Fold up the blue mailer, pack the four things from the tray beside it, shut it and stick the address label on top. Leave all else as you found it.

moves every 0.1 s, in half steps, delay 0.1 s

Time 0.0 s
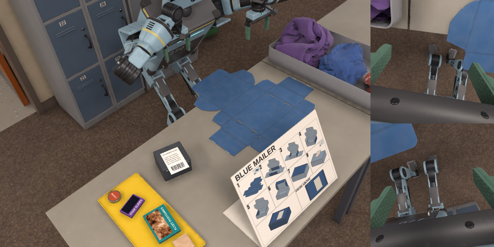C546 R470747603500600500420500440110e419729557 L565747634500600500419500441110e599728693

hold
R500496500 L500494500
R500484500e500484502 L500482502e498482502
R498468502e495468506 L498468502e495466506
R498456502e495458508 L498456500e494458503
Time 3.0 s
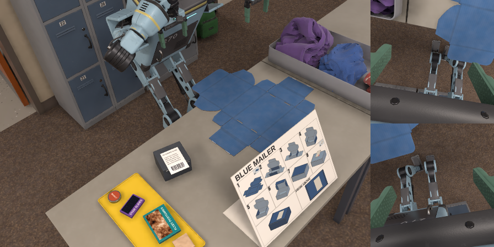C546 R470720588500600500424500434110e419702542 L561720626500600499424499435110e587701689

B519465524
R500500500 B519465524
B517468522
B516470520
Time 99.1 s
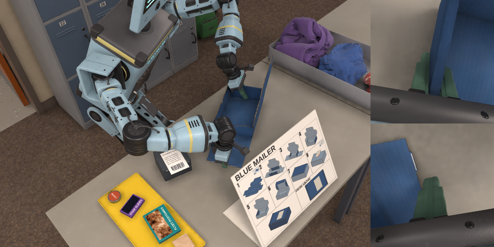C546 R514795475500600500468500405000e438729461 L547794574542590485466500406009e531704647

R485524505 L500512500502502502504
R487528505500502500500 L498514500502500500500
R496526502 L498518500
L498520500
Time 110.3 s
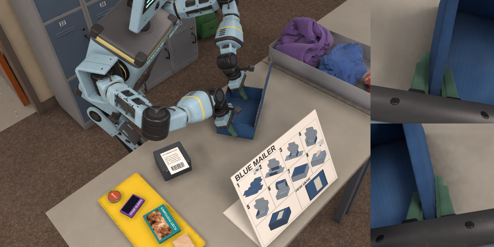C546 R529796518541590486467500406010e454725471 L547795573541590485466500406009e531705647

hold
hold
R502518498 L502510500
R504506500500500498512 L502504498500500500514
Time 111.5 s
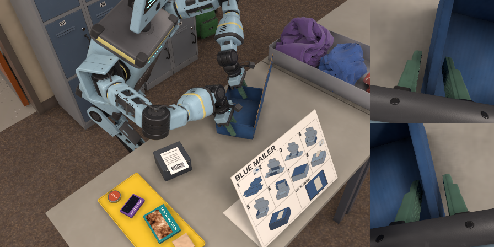C546 R527790519537592487467500406031e454721471 L546788574538592487467500406031e530701649

R481430506505500513500e492454499 L481432506505500511500
R480434500505502513514 L483438506505502511509
R456456463508512519500 L482458518505508511500
R433470425512522523516 L483476526503516506508
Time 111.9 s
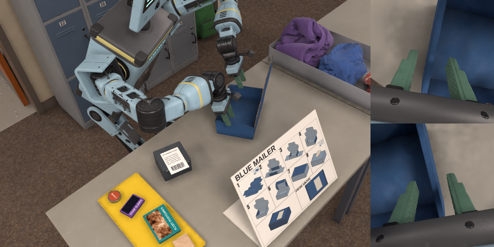C546 R523775519529595490466501406048e451712470 L542773576530595489466500406044e527693653

R421478407514526524500 L483486530504520504500
R419478405514526524513 L483488530504522504508
R421482405512526523500e417498463 L485488533504522504500
R424488404510526521507e417502467 L485488533504520504509
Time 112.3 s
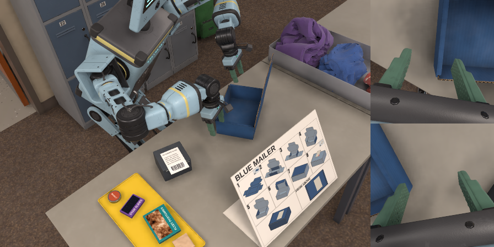C546 R507769501511599496450502414075e435712460 L538769582525596488453501412060e526692662

R424496402507522515500e413510471 L483486532504520504500
R426504402503520508505e410512475 L483486530504520504508e496514542
R426512400502518504500e408518480 L485488533504522504500e497522544
R430514402500516502506e409520487 L485488533504522504508e492508537
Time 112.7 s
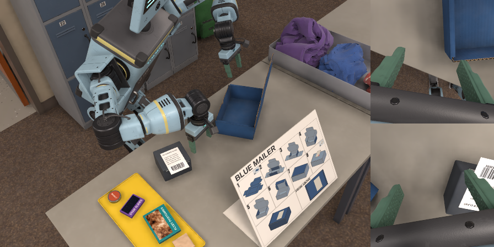C546 R490767479500600500435500424087e416713454 L534766589520597487440501420077e524693671

R430516402500516500500e414522493 L485488533504520504500e489500533
R430514402500516500505e420520498 L485488531504520504509e489502533
R430514400498516500500 L485486533504520502500e488506535
R430516400498516500505 L483486532504520502508
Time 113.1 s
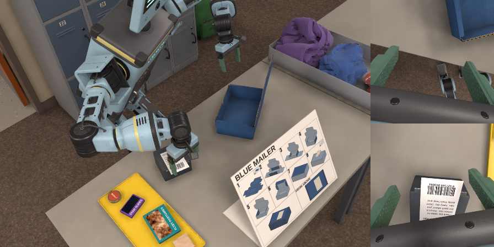C546 R476770460500600501427501431098e397718452 L531763595515598486429501430091e522695680

R432514402500514502500 L483486532504520504500e491516533
R430514402500516502505 L485488533506520505508e495526534
R430516402498516500500 L485488533506522505500e491518531
R435514409498514500500 L485488531504520504500
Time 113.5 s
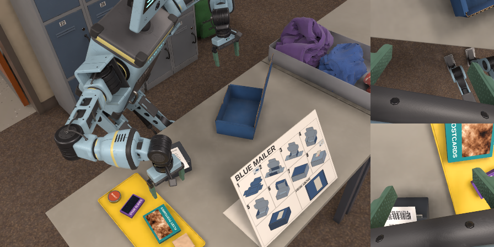C546 R459773435500600501419500442108e383721453 L527760604510599487417501444110e520698688

R459508446 L490492519
R488502483500504500500
L502502500500502500500
hold
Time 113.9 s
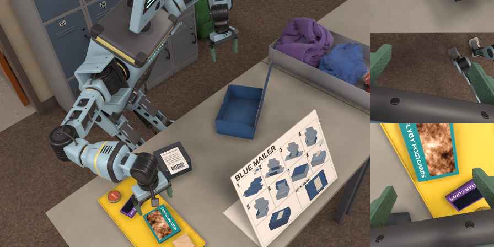C546 R449775422500600501415500447108e379723454 L524758608507599487413500452110e518699692

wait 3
R502500500
hold
R502500500
hold
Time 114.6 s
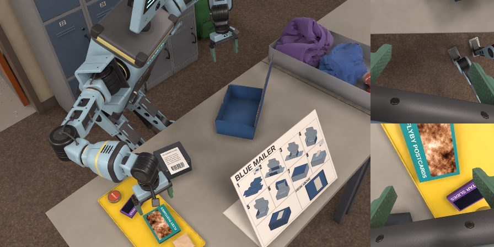C546 R450775422500600501415500448108e379723454 L525758608507599487412500452110e518700692

hold
hold
R504534482500498500496
R508568465500498500493
R508582465 L500500498
